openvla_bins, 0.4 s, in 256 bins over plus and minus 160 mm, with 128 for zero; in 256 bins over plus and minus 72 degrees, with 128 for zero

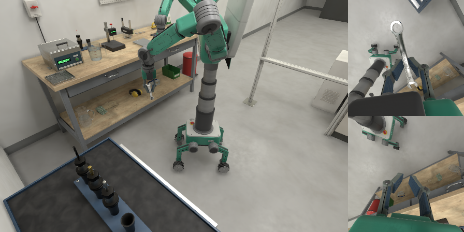R -98 -533 1622, -1 78 63, -100 5 -8, 17. L -135 -146 1148, -1 78 63, -98 13 -18, 14. Base. Camera 1694, 1 -78 -63

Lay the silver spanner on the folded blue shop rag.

128 128 128 128 128 128 37 128 128 128 128 128 128 0 126 26 118
